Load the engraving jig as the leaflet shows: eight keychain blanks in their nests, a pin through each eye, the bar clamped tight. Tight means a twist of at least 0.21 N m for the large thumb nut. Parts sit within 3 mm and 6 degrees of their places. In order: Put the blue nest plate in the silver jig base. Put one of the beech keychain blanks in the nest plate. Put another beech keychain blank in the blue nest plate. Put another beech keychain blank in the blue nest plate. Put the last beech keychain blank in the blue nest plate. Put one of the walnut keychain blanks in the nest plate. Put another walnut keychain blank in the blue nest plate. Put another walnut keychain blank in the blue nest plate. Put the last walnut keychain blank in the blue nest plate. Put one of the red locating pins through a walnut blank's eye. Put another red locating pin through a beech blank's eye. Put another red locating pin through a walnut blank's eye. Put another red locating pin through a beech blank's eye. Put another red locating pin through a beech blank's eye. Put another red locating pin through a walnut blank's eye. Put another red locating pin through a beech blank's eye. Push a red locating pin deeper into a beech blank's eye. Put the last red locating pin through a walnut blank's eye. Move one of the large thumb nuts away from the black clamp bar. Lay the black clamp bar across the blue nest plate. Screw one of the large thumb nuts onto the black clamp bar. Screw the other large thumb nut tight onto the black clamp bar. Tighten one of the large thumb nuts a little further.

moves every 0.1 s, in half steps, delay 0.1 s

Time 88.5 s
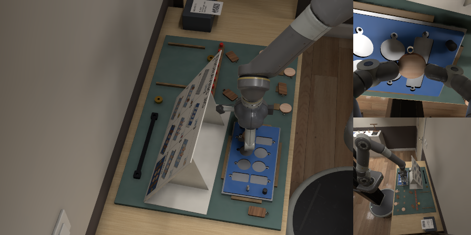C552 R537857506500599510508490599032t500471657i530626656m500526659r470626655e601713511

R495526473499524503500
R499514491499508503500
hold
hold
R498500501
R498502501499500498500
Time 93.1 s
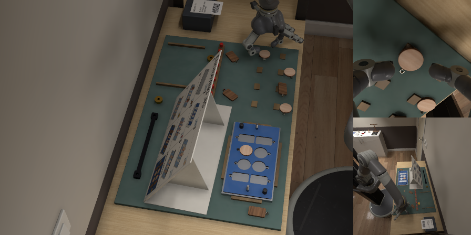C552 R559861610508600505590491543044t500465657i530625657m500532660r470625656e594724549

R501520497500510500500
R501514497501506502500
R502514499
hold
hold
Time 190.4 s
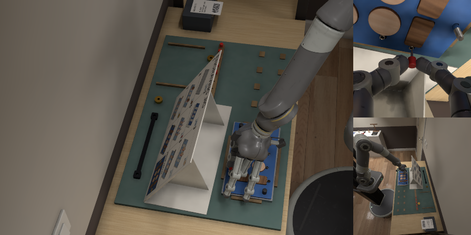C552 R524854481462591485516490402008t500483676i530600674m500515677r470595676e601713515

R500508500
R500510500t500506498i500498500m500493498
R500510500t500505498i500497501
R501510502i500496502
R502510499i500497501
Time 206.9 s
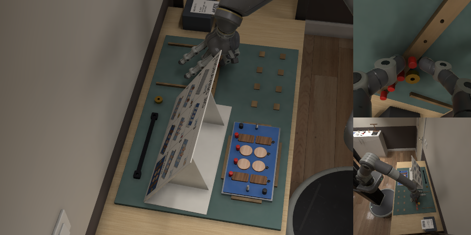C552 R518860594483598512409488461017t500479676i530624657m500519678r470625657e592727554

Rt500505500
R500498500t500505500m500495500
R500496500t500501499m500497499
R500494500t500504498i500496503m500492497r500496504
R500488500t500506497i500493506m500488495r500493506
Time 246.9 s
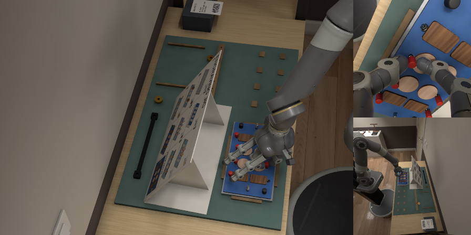C552 R552859487486599498408486464010t500482676i530624657m500516678r470624657e607711511

Rt500505498i500494505m500493497r500494505
Rt500506498i500493506m500493497r500493506
Ri500492506r500492506
R501502497506500501500i500492506r500492506
R499502494510500501500i500492506r500492506
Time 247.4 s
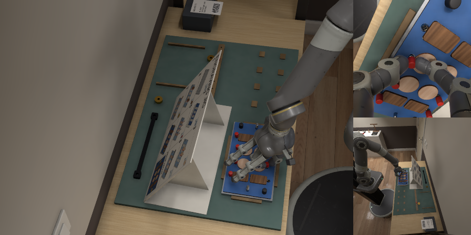C552 R552859487486599499408486464007t500483675i530617663m500514677r470616664e607711511

R499502491512500500500i500492505r500492505
R497502492512500500500i500492505r500492505
R500500496i500492505r500492505
Ri500492505r500492505
R500500500501500502500i500492504
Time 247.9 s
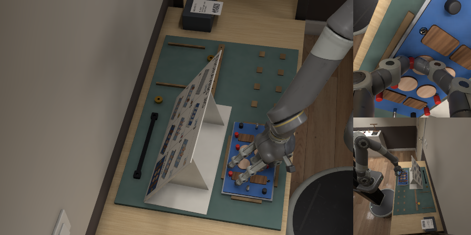C552 R551859486486599507408489463003t500485675i530604671m500511676r470604672e606712507

hold
hold
Rt500502499m500497499
Rt500501500i500501500m500499500
Rt500499500m500501500r500501500
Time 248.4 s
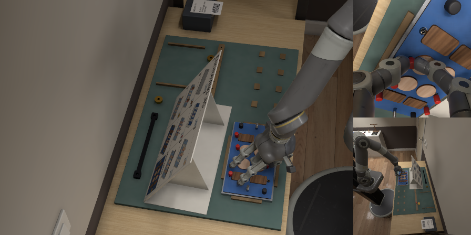C552 R551859486485599508408489463003t500485675i530598675m500512676r470600674e606711506

Rt500498500m500502500
Rt500496500m500504500
Rt500496500m500505500r500499500
Rt500494501i500513493m500507501r500509494
Rt500493501i500516490m500508502r500512492
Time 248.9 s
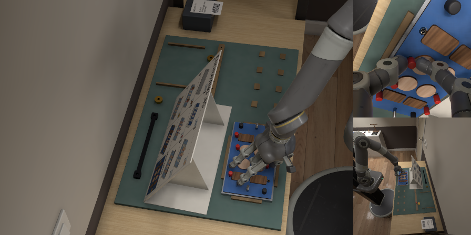C552 R551859486485599508408489463011t500481675i530599674m500516676r470600674e606711506

Rt500493501i500515490m500507502r500515490
Rt500494501i500512491m500506502r500514489
Rt500495501i500511492m500506502r500512491
R501498502t500499500r500508493
R499496503t500501500i500504496
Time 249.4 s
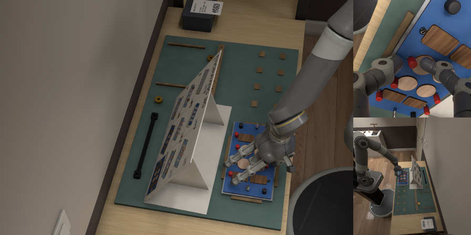C552 R552859486485599507408489463026t500474676i530622659m500523678r470623659e606711506

R500490500t500502500m500501500r500501499
R500486500t500502500i500503497m500497499r500505496
R500490500i500503497r500505496
Ri500503497
Ri500503497m500498500
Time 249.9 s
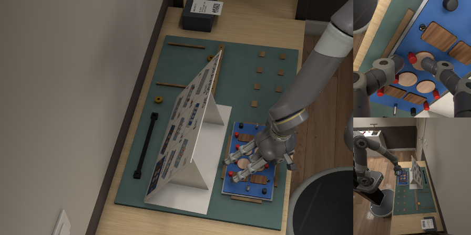C552 R551856486485599507408489463024t500476676i530621660m500523678r470625657e608710507

Ri500503497m500499500
R500500500500498500500i500503497
R500502500499486498500
R501502502496470498500i500503497
R501502502496460498500i500503497
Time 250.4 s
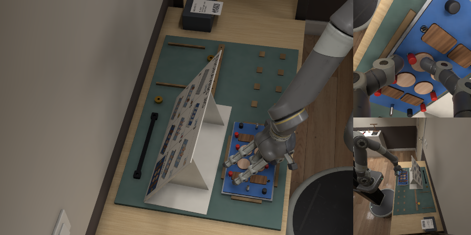C552 R551857486485599506411489455022t500476676i530618662m500522678r470623658e608711507

R501502502496456498500i500503497
R501504502496454498500i500503497
R498504501496458498500i500504496
R498504501498472497500
R500506500499486498500i500506495
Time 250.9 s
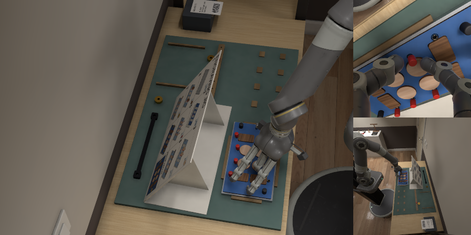C552 R551857487487599497434489426022t500476676i530615665m500522678r470623658e607710512

hold
R501500502500500500500
Ri500505496
Ri500505496
Ri500505496
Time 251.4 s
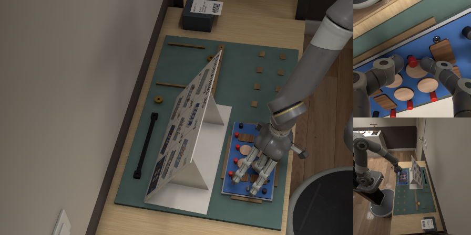C552 R551858487488599496438489422022t500476676i530619662m500522678r470623658e606711513

R501500502i500504496
R503500505i500503497
R506500506
R505500504
R504500502
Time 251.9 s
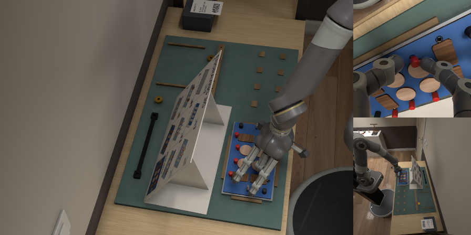C552 R552858488488599496438489422022t500476676i530624657m500522678r470623658e607710514

R502502503
R503502505
hold
hold
hold
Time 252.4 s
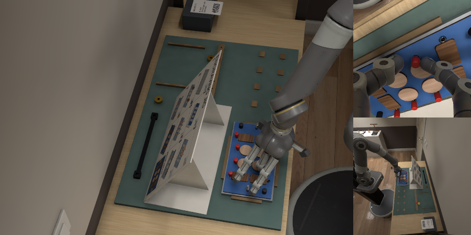C552 R552858488488599496438489422022t500476676i530625657m500522678r470623658e607710514

R499498498
R498496497
R498488497
R499480498
R500476504500504500500
R505478516500514500500
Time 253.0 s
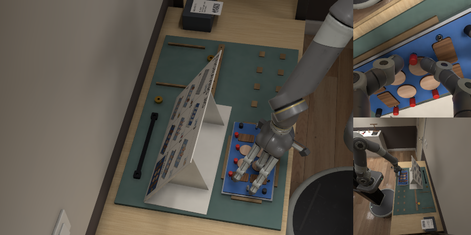C552 R552857488488599496438490422022t500476676i530625657m500522678r470623658e609710514

R512484546500538500500
R520490577500560500500
R522498590500568500500
R521506583500566500500
R514516553500544500500
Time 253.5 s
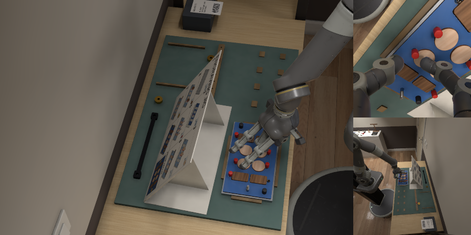C552 R556852503487599501412489453022t500476676i530625657m500522678r470623658e618707516

R509526525502518499500
R503526508502504499500
R501520502
R503510501
R502502499500500500500
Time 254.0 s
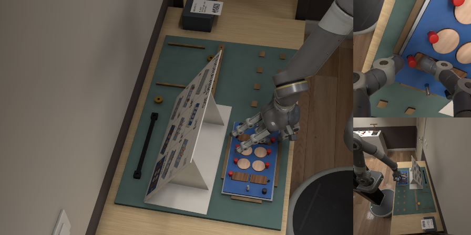C552 R559858510488599504404489473022t500476676i530625657m500522678r470623658e614708517

hold
hold
R503500501
R506500501
R507500503
hold
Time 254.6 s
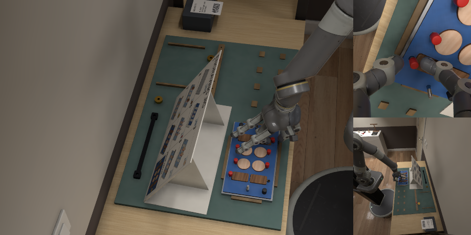C552 R559858510488599504404489473022t500476676i530625657m500522678r470623658e614708517

R504500502
R504500502
R504500502
R504500502
hold
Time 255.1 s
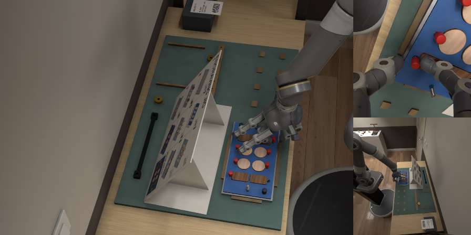C552 R561858511488599504404489473022t500476676i530625657m500522678r470623658e615708517

hold
hold
R497500499500498500500
R496500500501490502500
R494500501501464502500
